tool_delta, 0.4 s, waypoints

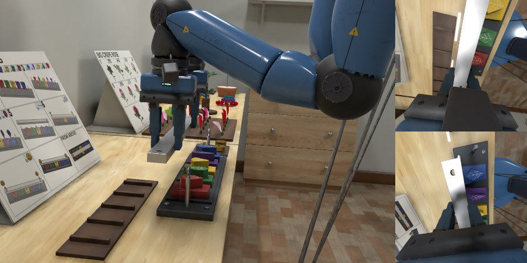R -21 176 1026, 0 100 0, 99 0 -11, 32. L -47 174 791, 0 100 0, 99 0 -11, 32. Camera 1016, 1 19 98, 100 -5 0

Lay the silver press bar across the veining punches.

R531541502500500501492 L531541504500500501492
